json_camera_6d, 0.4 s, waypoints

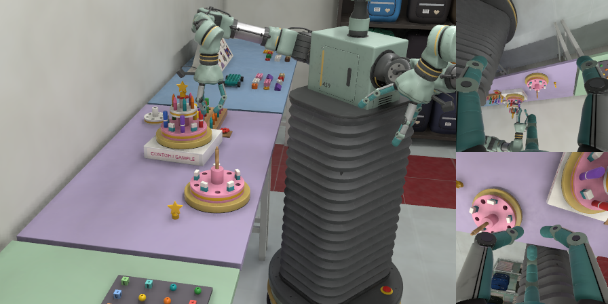R -65 -143 1695, -3 93 38, 51 -31 80, 32, tips 0 -24 147, 21 12 146, -21 12 147. L 412 -77 1315, -37 72 58, -4 61 -79, 142, tips 0 82 147, 71 -41 147, -71 -41 147. Base. Camera 831, 1 -90 -43
{"right": {"position": [-0.065, -0.143, 1.695], "rotation": [-0.858, -0.216, 0.465, 0.512, -0.308, 0.802], "gripper": 0.032, "thumb": [0.000, -0.024, 0.147], "index": [0.021, 0.012, 0.146], "middle": [-0.021, 0.012, 0.147]}, "left": {"position": [0.412, -0.077, 1.315], "rotation": [0.927, 0.319, 0.195, -0.044, 0.611, -0.790], "gripper": 0.142, "thumb": [0.000, 0.082, 0.147], "index": [0.071, -0.041, 0.147], "middle": [-0.071, -0.041, 0.147]}, "base": [0.000, 0.000, 0.000]}

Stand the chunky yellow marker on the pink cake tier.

{"right": {"position": [-0.085, -0.221, 1.862], "rotation": [-0.858, -0.219, 0.464, 0.513, -0.339, 0.789], "gripper": 0.032, "thumb": [0.000, -0.024, 0.147], "index": [0.021, 0.012, 0.146], "middle": [-0.021, 0.012, 0.147]}, "left": {"position": [0.412, -0.077, 1.316], "rotation": [0.928, 0.318, 0.195, -0.043, 0.611, -0.791], "gripper": 0.142, "thumb": [0.000, 0.082, 0.147], "index": [0.071, -0.041, 0.147], "middle": [-0.071, -0.041, 0.147]}, "base": [0.000, 0.000, 0.000]}
